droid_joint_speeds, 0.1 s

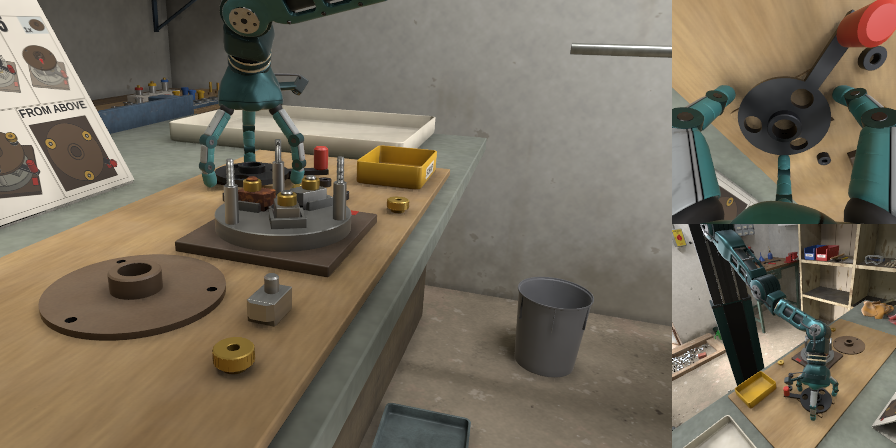R joints -18 46 31 -39 -60 -107, 623 114 29, 0 0 -100, -77 64 0, 124, tips 0 -70 153, 61 35 153, -61 35 153. Torso joints 794. Base. Camera 21 681 237, 58 -74 -34, -78 -62 2

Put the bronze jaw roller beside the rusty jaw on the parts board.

[0.00, -0.09, 0.31, 0.08, -0.17, -0.16, 0.16, 0.000, 0.000, 0.000, 0.000, 0.000, 0.000, 0.000, 0.000, 0.000, 0.000, 0.000, 0.000, 0.00]
